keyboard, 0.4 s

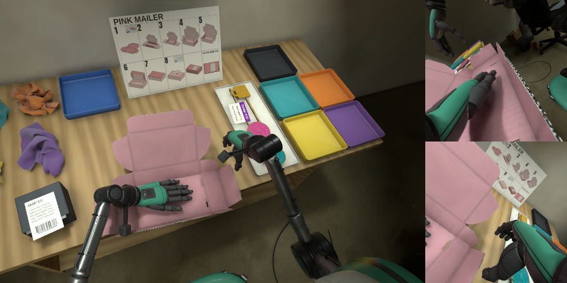R 160 733 408, 2 100 -5, -31 5 95, 78, tips 15 0 124, 21 93 125, 4 93 125, -13 94 122, -28 95 107. L -55 881 273, 18 98 2, -92 18 -34, 29, tips 55 -104 74, 27 -143 97, 4 -153 102, -18 -144 99, -40 -122 86. Base. Camera 1654, 11 84 53, 99 -13 0

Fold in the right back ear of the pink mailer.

R> a5 r1 s4 k1 q4 l1 x1 L> x15 middle 1 0 0
